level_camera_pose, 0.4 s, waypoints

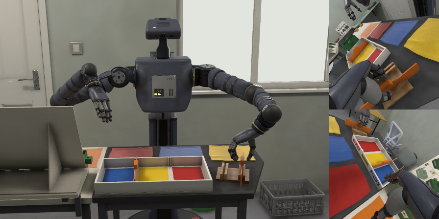R -278 459 1691, 0 100 0, 54 0 -84, 96, tips 15 -12 123, 21 106 124, 4 106 125, -13 107 122, -28 104 102. L 308 579 1479, 0 100 0, 95 0 -32, 32, tips 15 -24 124, 21 -71 125, 4 -72 125, -12 -73 121, -27 -74 109. Base. Camera 661, 0 25 97, 100 1 0
R430615673500600500554500416096t500500500i500500500m500500500r500500500l500500500 L577645620500600500595500468032t500500500i500500500m500500500r500500500l500500500 B500500500

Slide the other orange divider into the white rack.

L577645620500600500595500468033t499500500i500502500m500503500r500502500l500503500
